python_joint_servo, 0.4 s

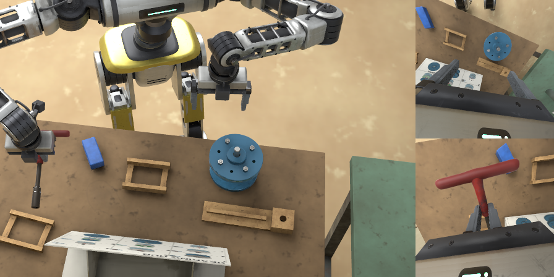R joints 68 85 -71 115 -84 94 45, 320 -377 984, -16 9 -98, 28 96 4, 17. L joints 106 29 -81 105 108 -102 -116, 381 74 1143, 0 -1 -100, 26 97 -1, 110. Torso joints 455. Base. Camera 1249 -288 2466, -50 20 -84, 28 96 6
right.servo_j([1.190, 1.490, -1.237, 2.002, -1.460, 1.639, 0.791])
right.gripper.move(0.017)
left.servo_j([1.843, 0.500, -1.407, 1.831, 1.883, -1.779, -2.019])
left.gripper.move(0.110)
torso.move(0.455)
base.move(0.000, 0.000, 0.000)

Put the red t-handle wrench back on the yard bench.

right.servo_j([1.147, 1.663, -1.257, 2.086, -1.551, 1.498, 0.455])
right.gripper.move(0.000)
